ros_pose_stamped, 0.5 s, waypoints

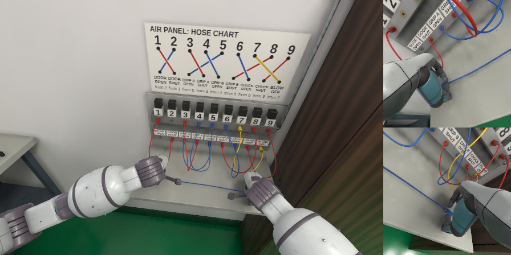R 778 -152 9, 13 -14 -98, 95 29 8, 12, tips 24 36 133, 26 81 136, 9 54 93. L 646 238 19, -1 18 -98, -91 -42 -7, 0, tips 24 -44 133, 27 -72 136, 8 -56 80. Base. Camera 276 -102 708, 70 35 -63, 48 -88 4
right_pose: {position: {x: 0.7784, y: -0.1519, z: 0.0090}, orientation: {x: 0.595, y: 0.799, z: -0.017, w: 0.092}}
right_gripper: {position: 0.0117}
right_thumb: {thumb_x: 0.0241, thumb_y: 0.0357, thumb_z: 0.1331}
right_index: {index_x: 0.0257, index_y: 0.0812, index_z: 0.1356}
right_middle: {middle_x: 0.0086, middle_y: 0.0543, middle_z: 0.0926}
left_pose: {position: {x: 0.6465, y: 0.2382, z: 0.0192}, orientation: {x: -0.840, y: 0.535, z: 0.051, w: 0.075}}
left_gripper: {position: 0.0000}
left_thumb: {thumb_x: 0.0242, thumb_y: -0.0440, thumb_z: 0.1329}
left_index: {index_x: 0.0270, index_y: -0.0720, index_z: 0.1356}
left_middle: {middle_x: 0.0084, middle_y: -0.0555, middle_z: 0.0801}
base: {forward: 0.0000, left: 0.0000, turn_left: 0.000}

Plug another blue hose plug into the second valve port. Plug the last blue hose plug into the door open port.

right_pose: {position: {x: 0.7681, y: -0.1696, z: 0.0315}, orientation: {x: 0.595, y: 0.798, z: -0.009, w: 0.098}}
right_thumb: {thumb_x: 0.0240, thumb_y: 0.0358, thumb_z: 0.1332}
right_index: {index_x: 0.0251, index_y: 0.0816, index_z: 0.1354}
right_middle: {middle_x: 0.0087, middle_y: 0.0540, middle_z: 0.0928}
left_pose: {position: {x: 0.6461, y: 0.2380, z: 0.0193}, orientation: {x: -0.840, y: 0.535, z: 0.052, w: 0.075}}
left_thumb: {thumb_x: 0.0249, thumb_y: -0.0465, thumb_z: 0.1318}
left_index: {index_x: 0.0279, index_y: -0.0694, index_z: 0.1340}
left_middle: {middle_x: 0.0084, middle_y: -0.0556, middle_z: 0.0800}
base: {forward: -0.0001, left: 0.0000, turn_left: 0.000}
